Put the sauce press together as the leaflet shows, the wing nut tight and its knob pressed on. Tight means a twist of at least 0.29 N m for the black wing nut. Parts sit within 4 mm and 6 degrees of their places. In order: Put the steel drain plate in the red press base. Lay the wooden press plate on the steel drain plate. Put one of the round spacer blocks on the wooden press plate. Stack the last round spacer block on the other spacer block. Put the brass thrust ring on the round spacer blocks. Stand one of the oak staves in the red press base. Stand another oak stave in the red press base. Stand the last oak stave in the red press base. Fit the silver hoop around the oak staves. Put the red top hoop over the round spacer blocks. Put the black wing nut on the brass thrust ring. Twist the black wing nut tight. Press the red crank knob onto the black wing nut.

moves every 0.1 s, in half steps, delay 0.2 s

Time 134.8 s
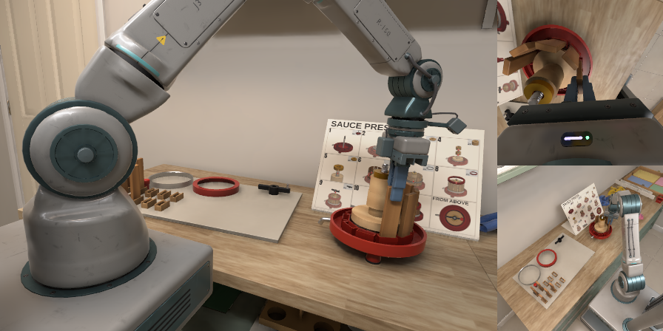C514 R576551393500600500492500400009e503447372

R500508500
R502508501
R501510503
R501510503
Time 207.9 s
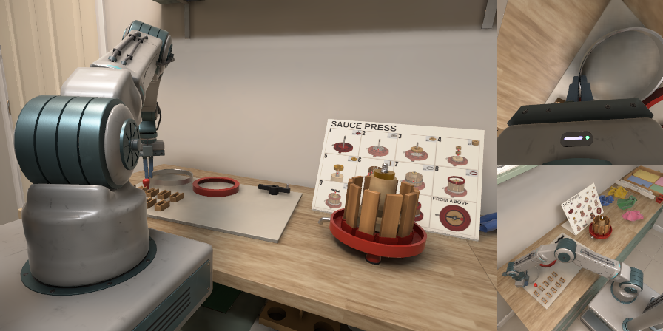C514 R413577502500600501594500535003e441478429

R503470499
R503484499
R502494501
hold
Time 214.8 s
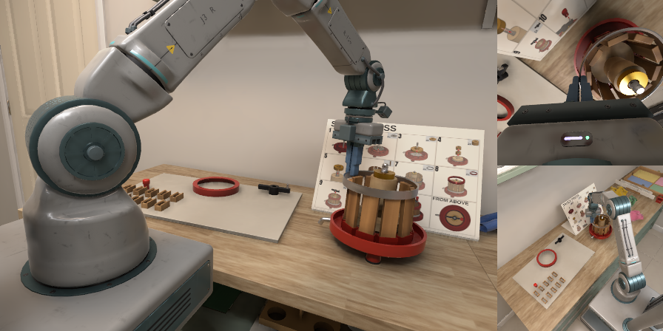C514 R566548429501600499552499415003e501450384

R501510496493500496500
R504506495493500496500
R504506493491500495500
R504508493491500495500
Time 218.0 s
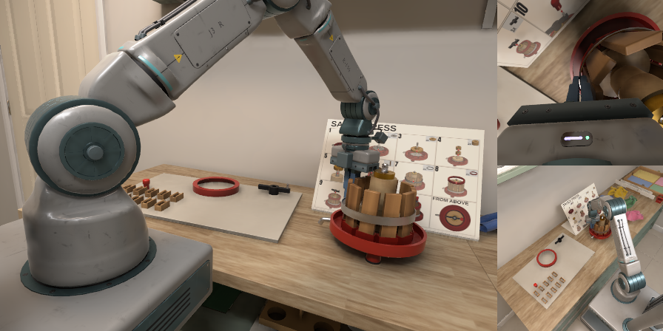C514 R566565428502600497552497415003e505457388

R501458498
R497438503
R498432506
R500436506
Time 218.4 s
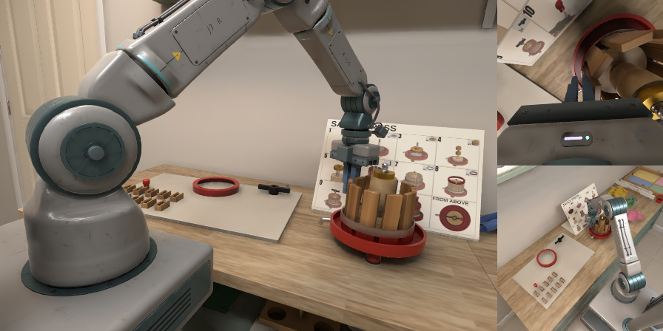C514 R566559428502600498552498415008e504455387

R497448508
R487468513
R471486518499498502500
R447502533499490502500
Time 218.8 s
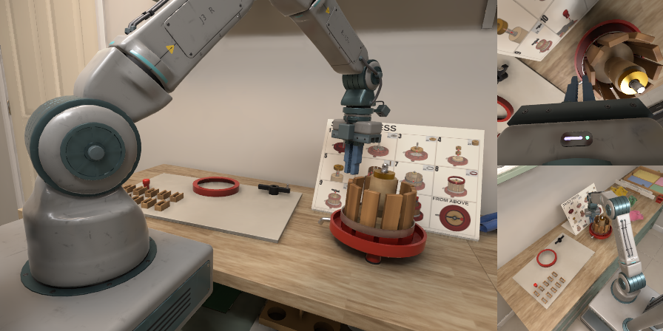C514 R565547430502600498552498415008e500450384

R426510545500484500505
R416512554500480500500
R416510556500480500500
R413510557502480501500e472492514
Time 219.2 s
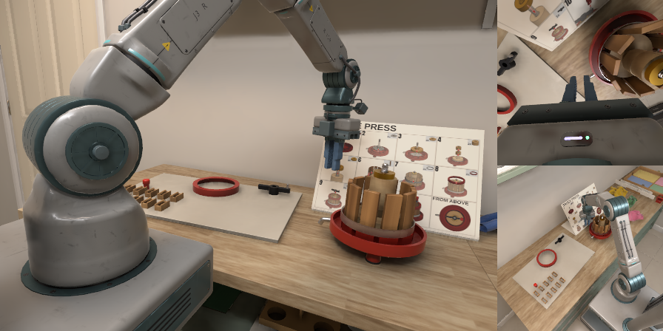C514 R553547437501600498559498419013e495447386

R406510559502478501507
R406510555500478500500
R406510553500478500505
R408514553499480502500
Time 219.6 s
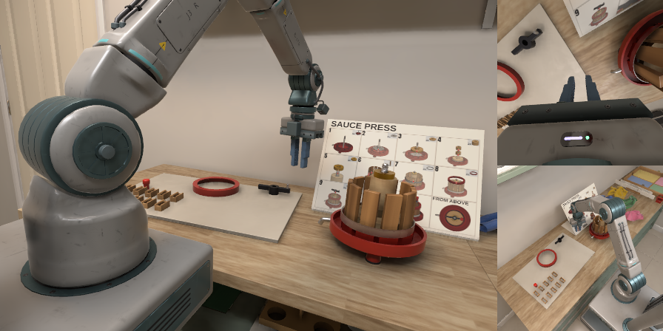C514 R533550450501600499571498430020e488446390

R411518552499480502505
R410522554502478501500
R410524554502478501505
R410526554500480500500
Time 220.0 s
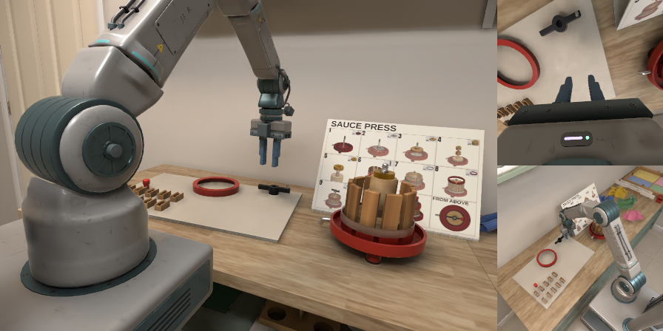C514 R514553462501600499581498442030e481446395

R409530558499480502500
R409530556499478502500
R413528551502478501500
R411530550502478501500
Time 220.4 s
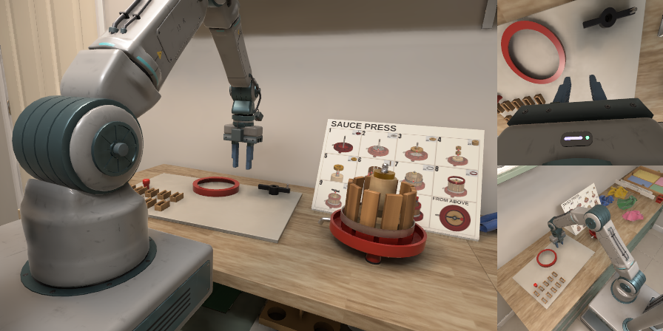C514 R494559474501600499590499456035e475450403

R411534552502478501500
R412538555500480500500
R415536552500480500500
R421536547502482501500
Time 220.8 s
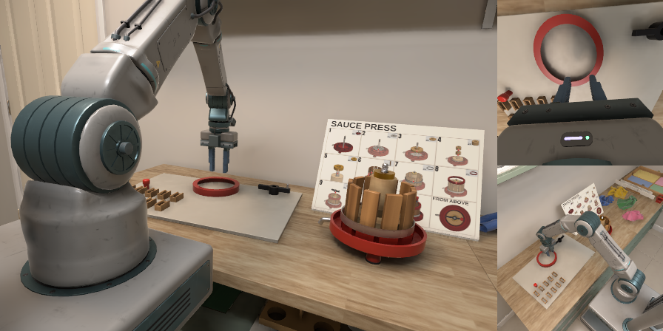C514 R475566485501600500596499471035e468456412

R433532543502484501500
R454524531
R475516517
R492508506
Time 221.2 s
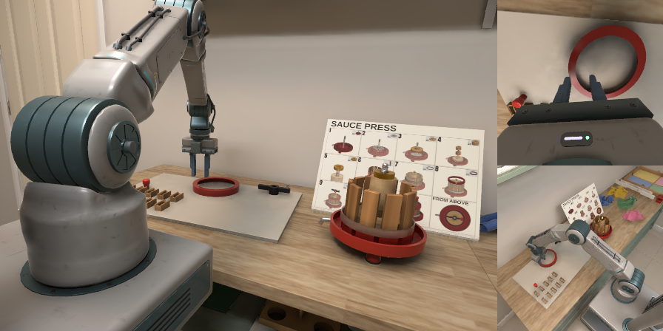C514 R459573495500600500599500483035e461465421

R495502503
hold
hold
hold
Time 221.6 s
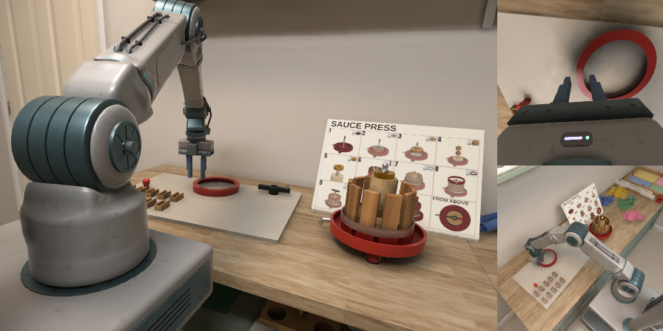C514 R456575497500600500599500483035e459468423

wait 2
R501510498
R499520497
R499524497
R498520499
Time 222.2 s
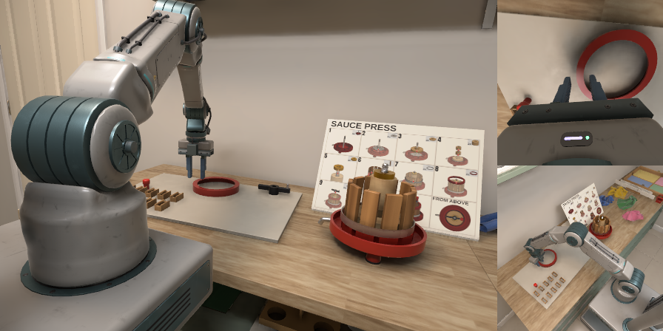C514 R456576496500600500599500483035e459468423

hold
R500502500
R500500500500500500465
hold
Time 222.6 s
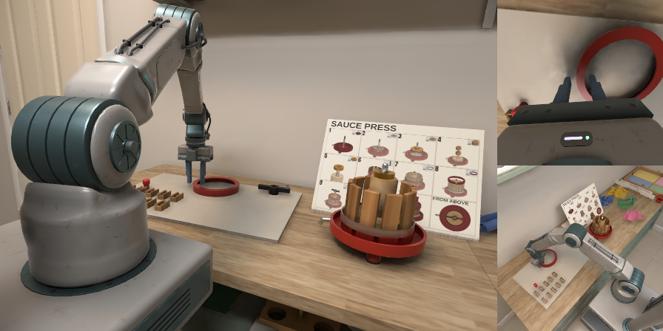C514 R456580496500600500599500483035e459470424

hold
hold
hold
hold
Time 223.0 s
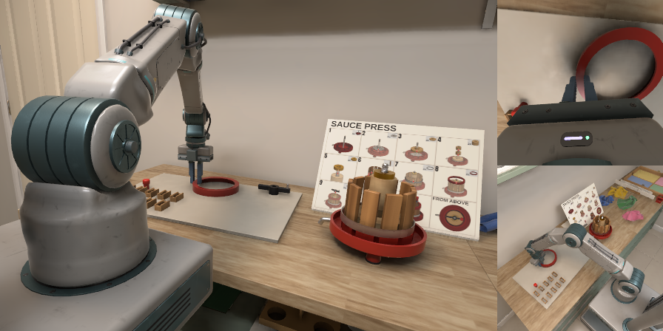C514 R456580496500600500599500483014e459470424

R503480499
R510458495500502500500
R530438480500508500500
R549430466500514500500
R569430458500516500500
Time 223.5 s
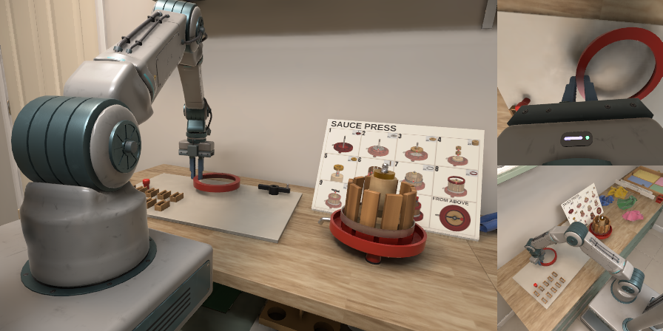C514 R457574495500600500598500482014e460468423

R578434457498518499500
R580442455498518499500
R581448453498518499500
R582452450500518500500
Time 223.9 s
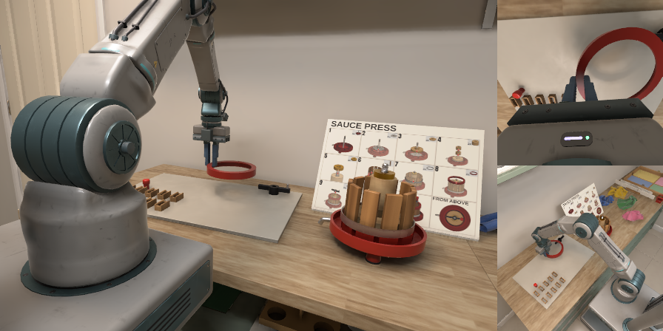C514 R472560487500600500595500469014e465456413

R584454450501518498500
R582456450499518497500
R582458452498518499500
R582458452498518499500e529480459
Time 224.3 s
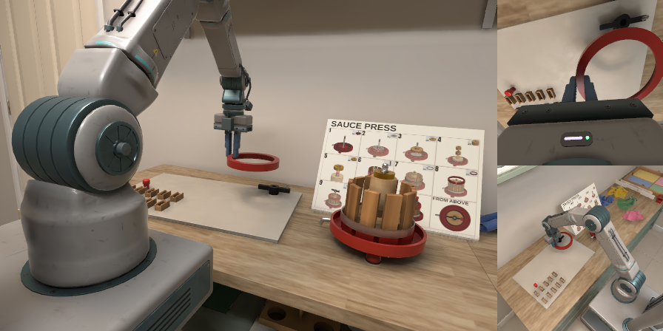C514 R490549476500600501590500457014e471448403

R583458454500518500500e528482461
R586458453500516500500
R586460451500516500500
R589464448499518497500
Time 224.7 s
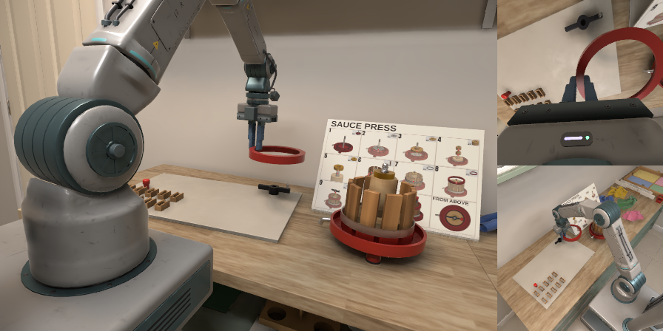C514 R508541466500600500584501445014e476443394

R590468446499518497500
R587470447498518499500
R586470447500518500500
R584476444500518500500
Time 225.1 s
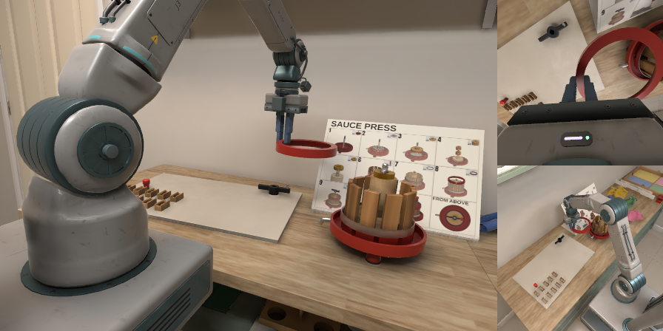C514 R527533454500600500576500435014e481441387

R584482440499518497500
R586492440499518497500
R585502442500518500500
R584520440500518500500
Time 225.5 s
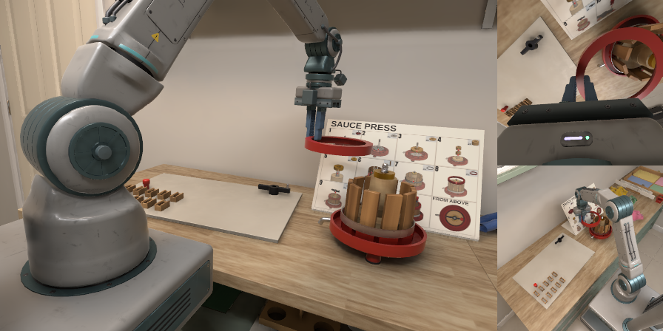C514 R545529442500600500566500425014e487441383

R580534438498518499500
R565544450498514499500
R548548465499512497500
R527544482
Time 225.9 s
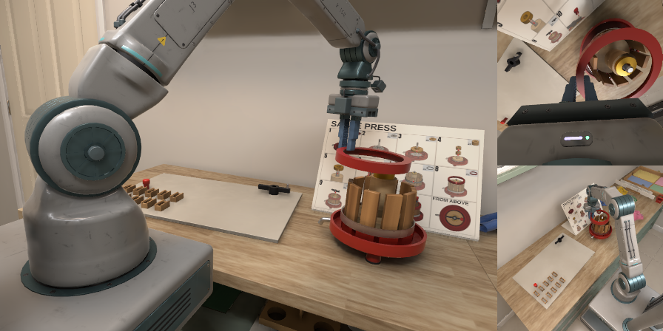C514 R563534429500600500555500417014e495444380

R508534494
R500520500500500500500
hold
R500500500
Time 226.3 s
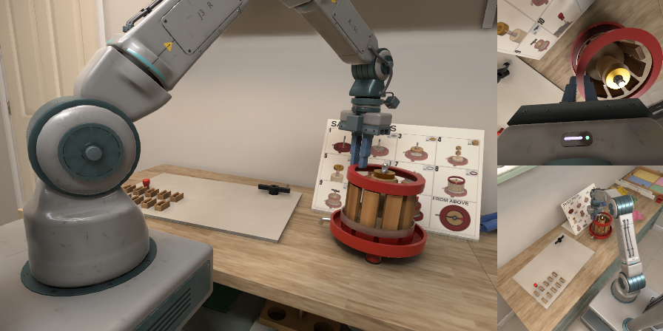C514 R568543426500600500552500415014e500448381

hold
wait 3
R500500500
R499506497
R499510497
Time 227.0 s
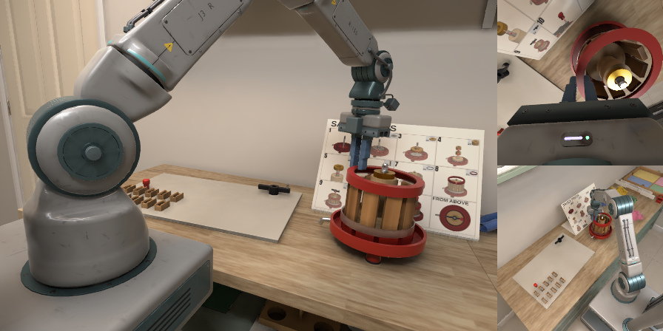C514 R568543426500600500552500415014e501449381

R499512497
R499512497
R500510500
R500510500
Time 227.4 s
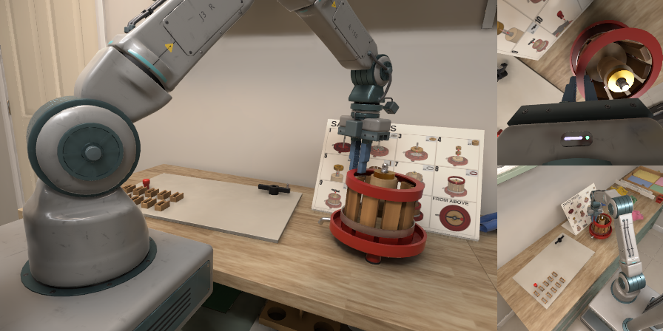C514 R568546425500600500552500415014e501449382

R500510500
R499508497
hold
hold
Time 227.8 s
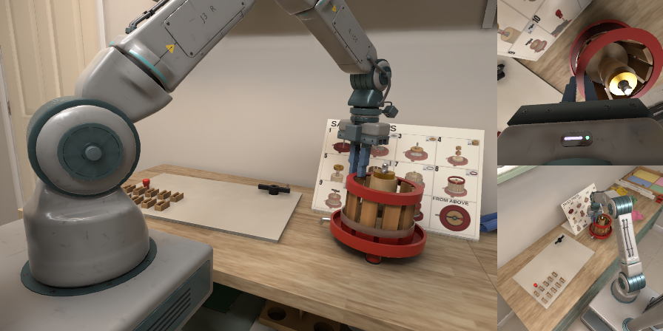C514 R568548425500600500552499415014e502450382

hold
R499498502500500500515
R499496502500500500512
R497484501
R495472503
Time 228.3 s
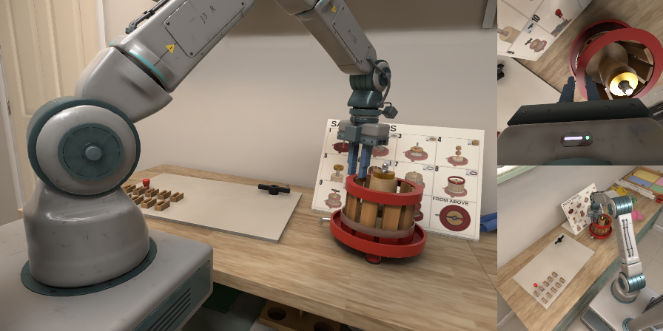C514 R568548425500600500552499415029e502450382

R489476513500496500500
R483488524500490500500
R479496531500480500500
R478496533500470500500
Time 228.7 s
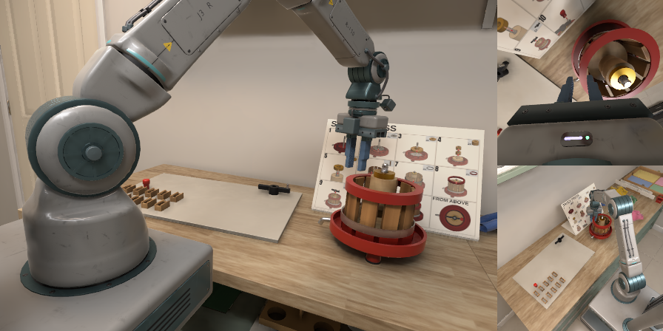C514 R566544427500600500554499416026e500448382

R477496532500464500500
R476498534500462500503
R475500536500462500500
R477502537500462500506
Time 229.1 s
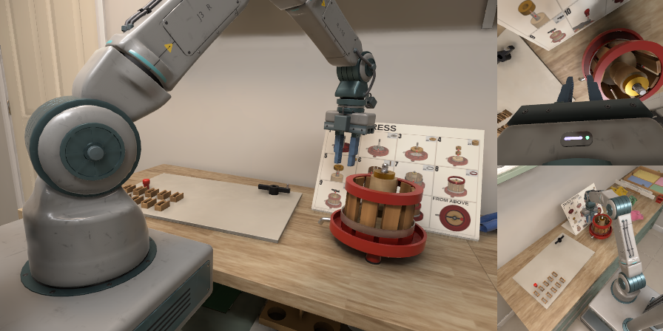C514 R561543434500600500572499430026e499448383

R476504534500462500500
R474506533500464500500
R474506533500464500500
R475508536502462501505
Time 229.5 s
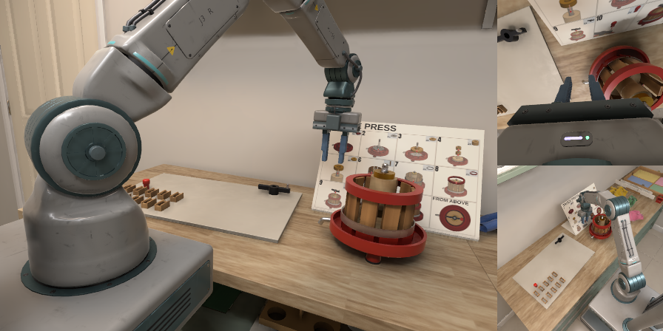C514 R556544442501600500588499453032e498449385

R476510534500462500500
R475512532500462500500
R473512535500462500500
R475512536500464500505
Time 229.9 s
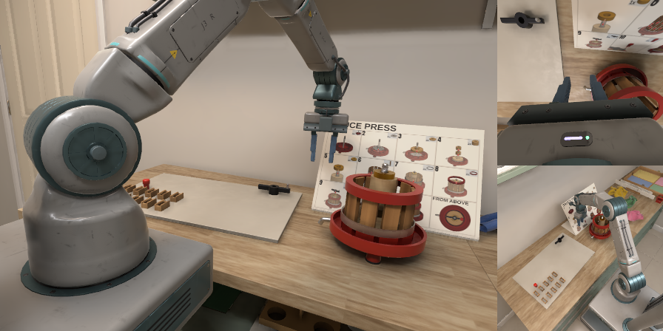C514 R550545449501600500598499480037e498451388

R476512534500464500500
R475512532500462500500
R473512531500462500500
R475514532500464500505
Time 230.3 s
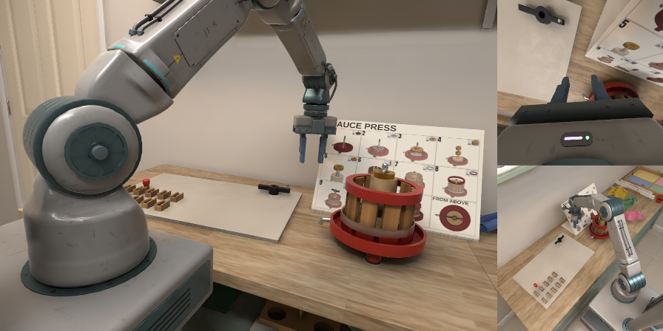C514 R545548457501600500600500508042e498453391

R477516532500464500500
R477516532500462500500
R477518532500462500500
R476520534502462501503
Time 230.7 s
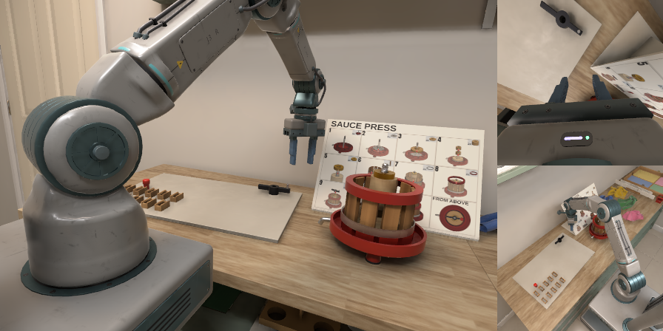C514 R539551464500600500594500535047e499456394

R478522535502462501500
R478522533500464500500
R479522531500464500500
R480524529500464500500
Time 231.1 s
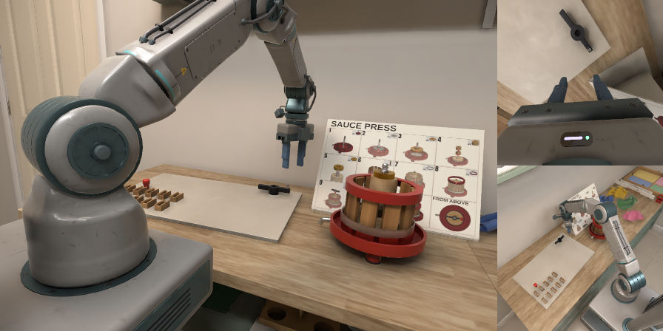C514 R534556471500600500580500560050e499460398

R480524527500462500500
R480524529500462500500
R480526529500462500500
R480526529500464500500
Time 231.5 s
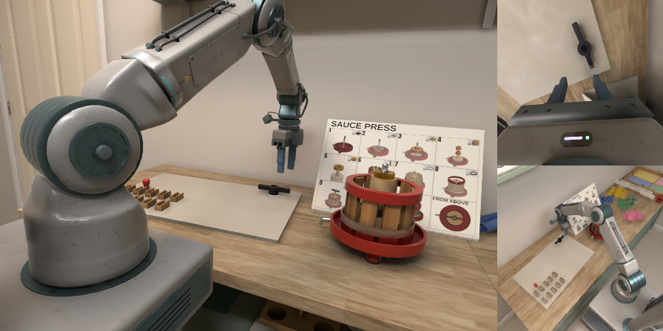C514 R530561478500600500560500580050e500465402

R480526527500468500500
R481524525502474501500
R483524520502484501500
R489520515
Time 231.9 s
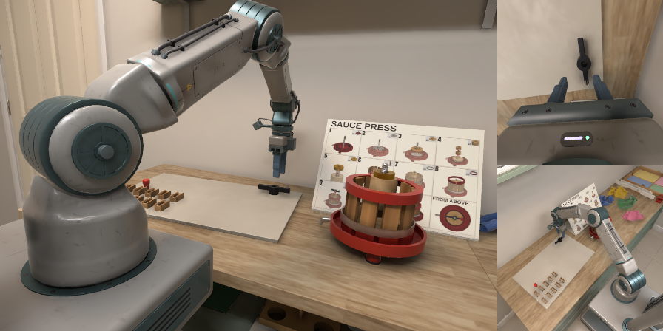C514 R526567484500600500537500593050e500471407

R494512511
R498504506
hold
hold
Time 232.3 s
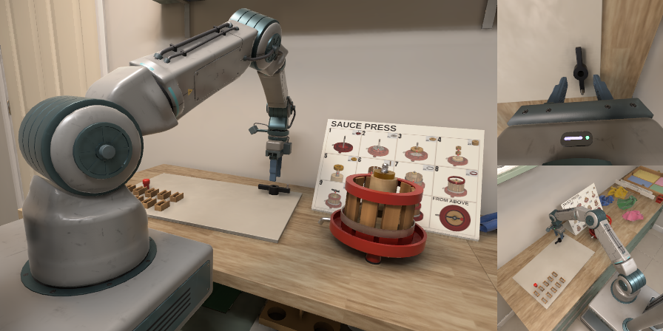C514 R524570487500600500533500594050e500475410

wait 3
R502518501500498500500
R502534501
R500540500
R499534502
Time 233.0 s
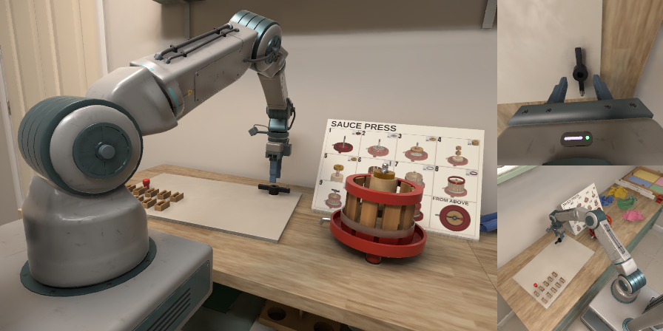C514 R524573487500600500533500595050e500476410

R500520500
R500508500
hold
R500498500500500500460
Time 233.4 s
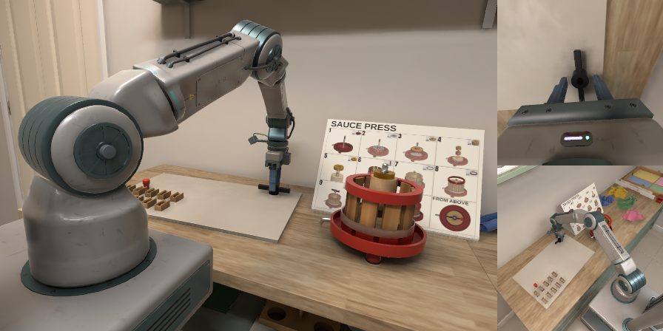C514 R524579487499600500532500595050e501480412

R500498500500500500460
R500500500500500500460
hold
hold
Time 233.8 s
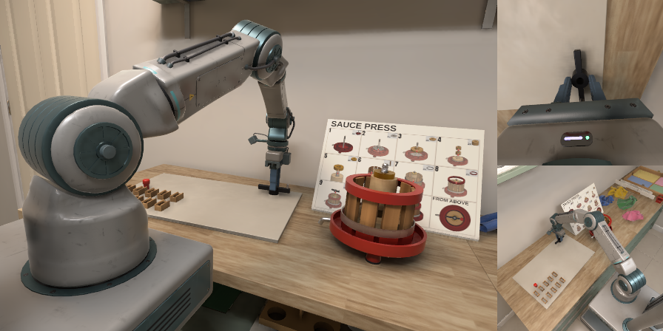C514 R524578487499600500532500595034e501480412

hold
R501474498
R504448495500498500500
R512420483500496500500
R522406467500494500500e508444456
R538408450500494500500
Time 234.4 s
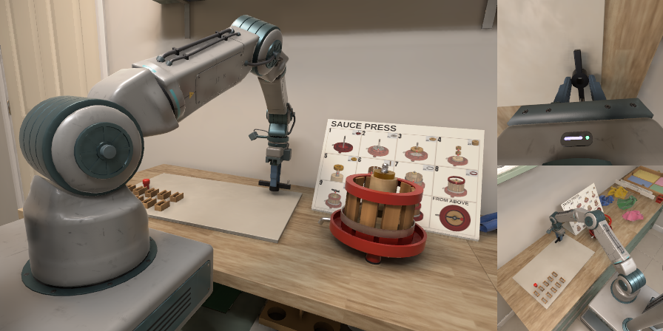C514 R524573487500600500532500595034e501477410

R549420436500494500500
R552428427500494500500
R553430423500494500500
R555434419500494500500
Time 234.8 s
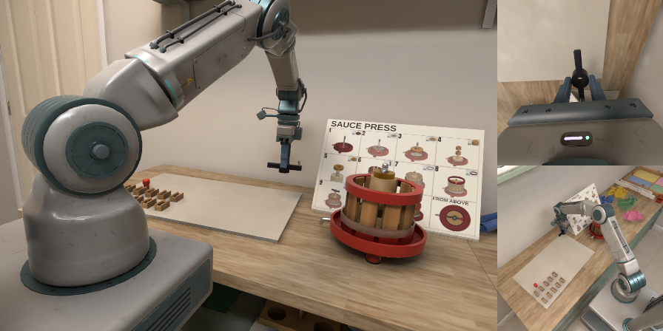C514 R531555477500600501528500596034e503464399

R555438419498494499500
R553440417498494499500
R553442417500494500500
R558450416499494502500
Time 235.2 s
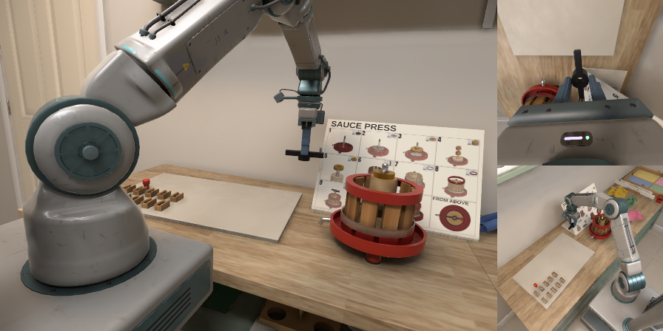C514 R543541459500600500523500597034e505454385

R562456415499494502500
R564462416500494500500
R562466415500494500500
R561480413500494500500
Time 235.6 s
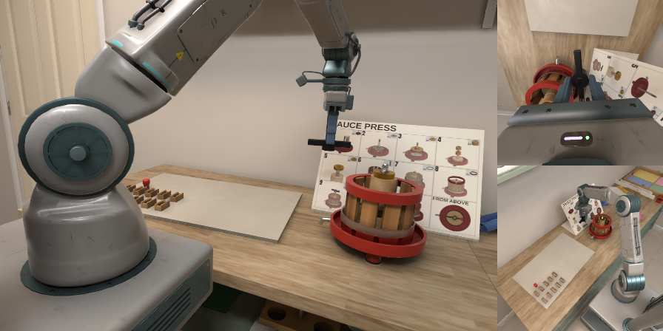C514 R555530441499600500519500598034e506448372

R560496410500494500500
R556508415498494499500
R552512427498496499500
R536514451
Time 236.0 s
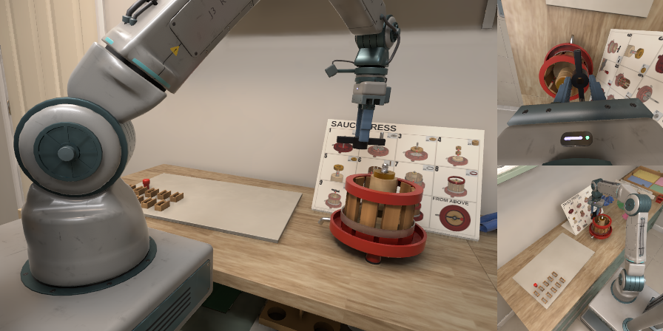C514 R569526422499600501514499599034e508446362

R520514471
R506508487
R502502494
hold
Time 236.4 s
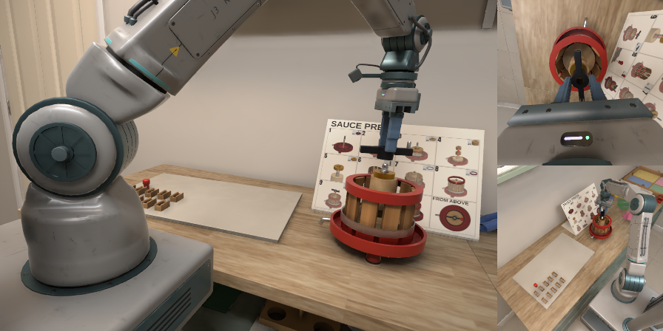C514 R577529411499600500512500599034e511448357

R500498500
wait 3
R500500500
R499504502
R499506502
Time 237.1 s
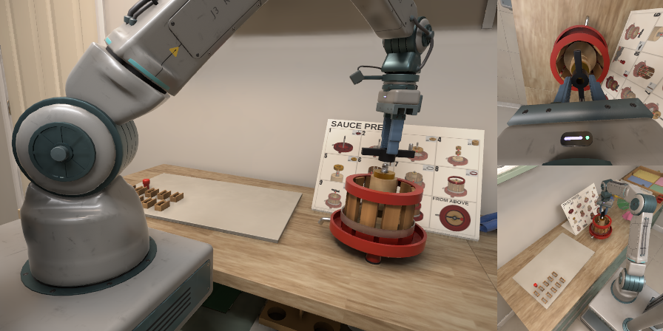C514 R577530410500600500512500599034e511448357

R500508500
R498508499
R498508499
R500506500
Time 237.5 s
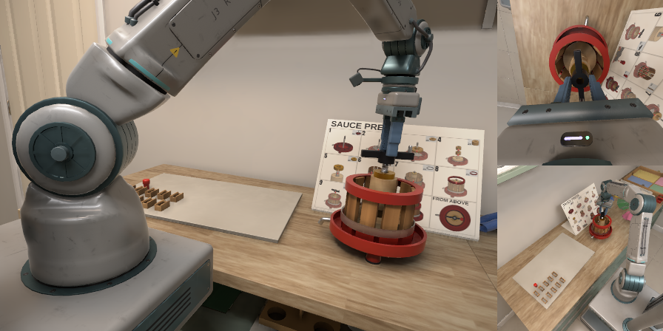C514 R577531411500600500512500599034e511448357

R500504500
hold
hold
R500504500500544500500
R500504500500590500500
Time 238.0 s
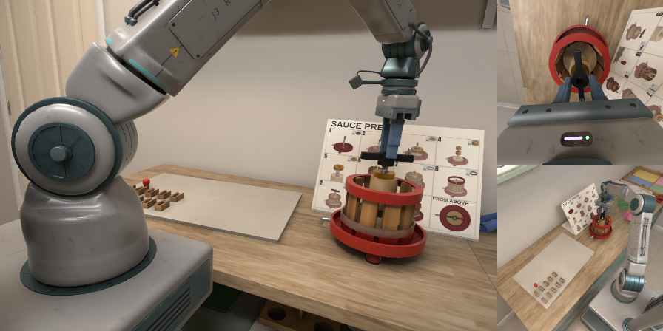C514 R577532410500600500512500599034e512448357

R498502499500608500500
R498502499500610500500
R498502499500610500500
R498502499500610500500e488496517
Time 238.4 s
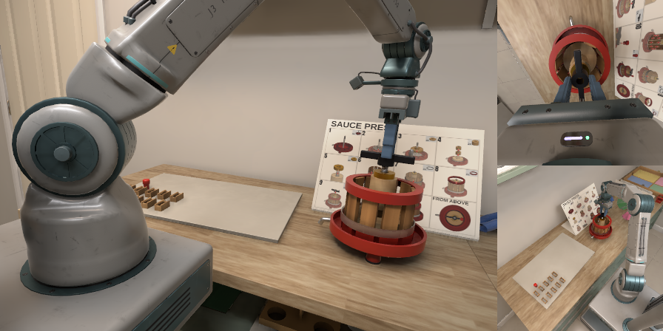C514 R577532410500600500560500580034e509447360

R498502499500610500500
R498502499500610500500
R498502499500610500500
R498502499500608500500
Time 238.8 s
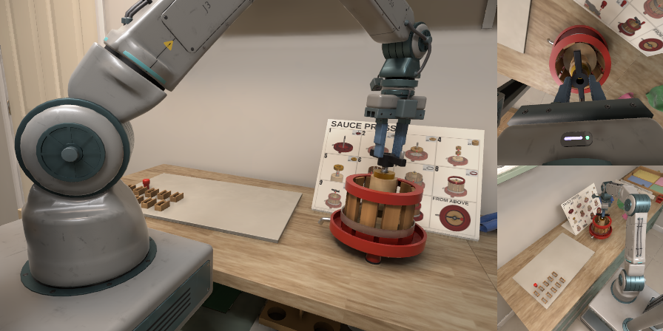C514 R577532410500600501600500510034e507446365

R497502501499608502500
R497502501499610502500
R499502502499610502500
R499502502500610500500
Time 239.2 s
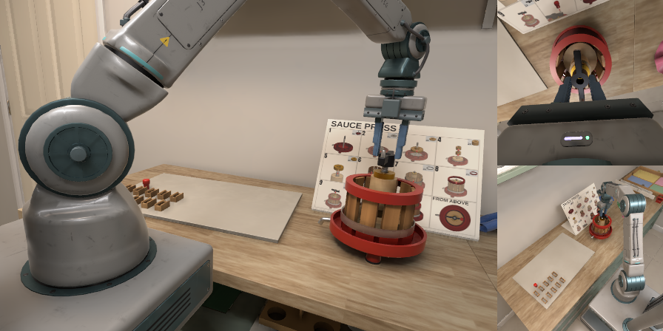C514 R577532410500600500575500434034e503445370

R499502502500608500500
R499502502500608500500
R499502502500610500500
R499502502500602500500
